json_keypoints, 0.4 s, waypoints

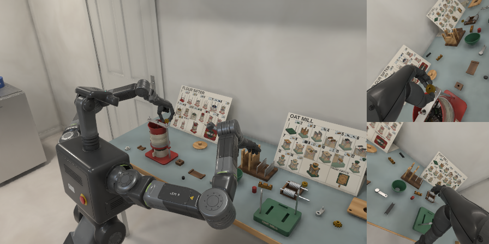R 460 -380 272, 0 0 -100, 100 0 0, 96, tips 13 -27 114, 21 122 114, 4 122 115, -13 123 111, -29 119 91. L 532 154 266, 0 0 -100, -90 43 0, 19, tips 15 -29 124, 24 -64 125, 6 -63 125, -10 -42 56, -22 -42 51. Base. Camera -407 -965 991, 61 64 -46, 70 -71 -6
{"right": {"points": [459.1, -380.7, 392.0, 401.6, -380.6, 271.7, 517.6, -380.1, 272.2], "thumb": [13.1, -27.4, 113.7], "index": [21.3, 121.6, 114.1], "middle": [4.2, 122.1, 114.8], "ring": [-12.6, 122.7, 111.5], "little": [-28.7, 118.7, 90.5]}, "left": {"points": [531.6, 153.9, 385.9, 514.1, 162.6, 265.9, 549.5, 145.8, 265.9], "thumb": [15.3, -29.0, 124.2], "index": [23.7, -63.5, 125.1], "middle": [6.0, -62.9, 125.1], "ring": [-10.0, -42.5, 56.0], "little": [-21.9, -42.2, 50.9]}, "base": [0.0, 0.0, 0.000]}

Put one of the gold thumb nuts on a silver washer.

{"right": {"points": [459.1, -380.5, 391.8, 401.6, -380.5, 271.5, 517.6, -380.0, 272.0], "thumb": [15.0, -28.2, 112.9], "index": [21.3, 121.8, 113.3], "ring": [-12.5, 122.3, 111.8], "little": [-28.9, 118.6, 90.6]}, "left": {"points": [526.8, 153.3, 384.6, 518.4, 159.8, 264.4, 540.9, 149.3, 264.9], "thumb": [16.0, -39.0, 121.5], "index": [22.6, -57.3, 123.3], "middle": [5.9, -58.2, 123.2], "ring": [-10.1, -42.7, 55.8], "little": [-21.5, -42.2, 50.8]}, "base": [0.1, 0.1, 0.000]}
